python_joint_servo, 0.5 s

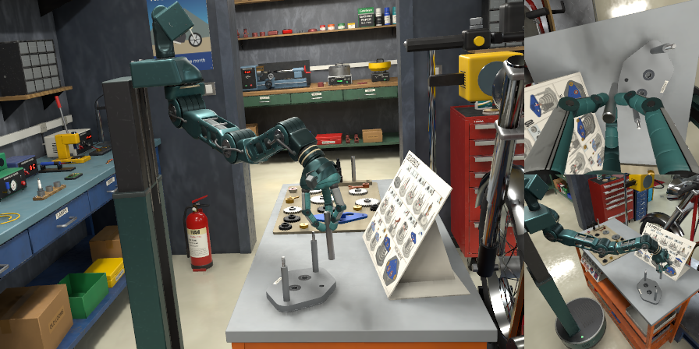R joints 54 71 41 9 -62 168, 505 -556 181, 11 -14 -98, -73 67 -17, 9, tips 0 -14 151, 12 7 151, -11 6 151. Torso joints 658. Base. Camera 470 -1841 633, -8 97 -24, 99 7 -9
arm.servo_j([0.940, 1.232, 0.719, 0.149, -1.090, 2.927])
arm.gripper.move(0.009)
arm.move_thumb(0.000, -0.014, 0.151)
arm.move_index(0.012, 0.007, 0.151)
arm.move_middle(-0.011, 0.006, 0.151)
torso.move(0.658)
base.move(0.000, 0.000, 0.000)

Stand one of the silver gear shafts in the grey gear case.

arm.servo_j([0.936, 1.223, 0.742, 0.144, -1.102, 2.933])
arm.gripper.move(0.008)
arm.move_thumb(0.000, 0.006, 0.139)
arm.move_index(-0.012, -0.012, 0.132)
arm.move_middle(0.011, -0.009, 0.134)
base.move(0.016, -0.001, -0.085)
